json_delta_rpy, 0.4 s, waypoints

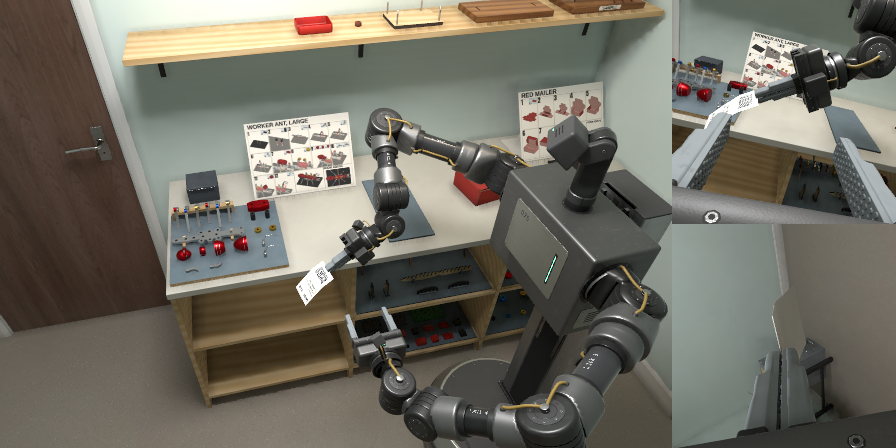R 618 -192 1032, 86 13 -50, -49 -8 -87, 0. L 589 40 1090, -1 -100 -5, -100 1 0, 80. Base. Camera 855 728 2037, -20 -72 -66, -96 27 0

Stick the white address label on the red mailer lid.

{"right": {"position": {"x": 0.9, "y": -0.6, "z": -0.3}, "rotation": {"roll": 0.0, "pitch": 0.1, "yaw": 0.0}}, "left": {"position": {"x": 1.0, "y": -0.5, "z": -0.8}}, "base": {"forward": 0.6, "left": 0.0, "turn_left": -3.5}}
